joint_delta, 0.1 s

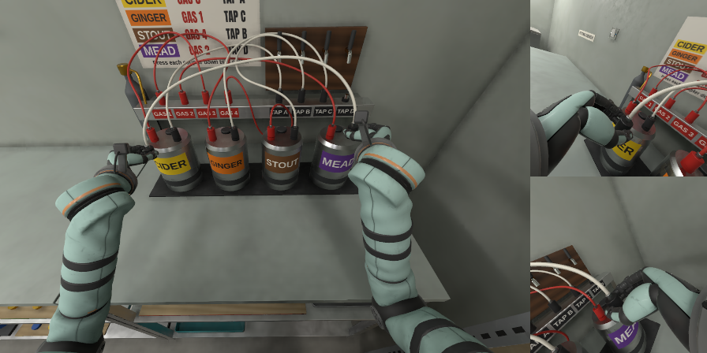R joints 47 10 -5 128 12 -113 136, 588 -215 297, 89 32 -31, 34 -94 1, 18, tips 12 24 104, 17 54 105, 4 54 105. L joints 33 23 2 132 23 -101 136, 574 267 252, 87 -35 -34, -37 -93 0, 18, tips 13 -24 104, 18 -54 105, 4 -54 105. Torso joints 176. Base. Head 0 32. Camera 196 -17 535, 72 1 -70, 0 -100 -1

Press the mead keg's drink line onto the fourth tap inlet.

R483518535511531515490485t502509498i500495499m500497499 L525477469504476465506485t501487496i499509497m500505498 B525461501
